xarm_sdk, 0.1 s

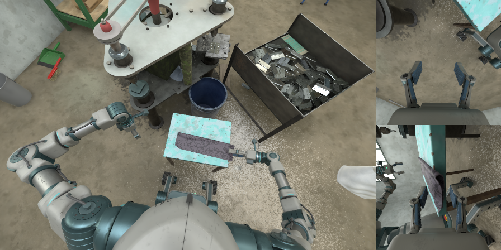R 433 -218 488, 7 94 -32, -3 -32 -95, 51. L 424 331 649, 0 0 -100, -78 -62 0, 74. Base. Head 10 69. Camera 209 10 1424, 35 6 -93, 17 -98 0
right.set_servo_cartesian([432.7, -217.9, 487.6, -108.6, 0.2, -4.4])
right.set_gripper_position(453)
left.set_servo_cartesian([424.5, 330.8, 648.7, -179.9, 0.1, -51.5])
left.set_gripper_position(651)
base.move(0.0, 0.0, 0.0)
head.move(10.0, 68.8)

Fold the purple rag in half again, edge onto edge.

right.set_servo_cartesian([432.8, -220.0, 496.1, -106.5, -0.1, -4.5])
right.set_gripper_position(229)
left.set_servo_cartesian([424.4, 331.0, 648.6, -179.9, 0.1, -51.5])
base.move(0.0, 0.2, 0.0)
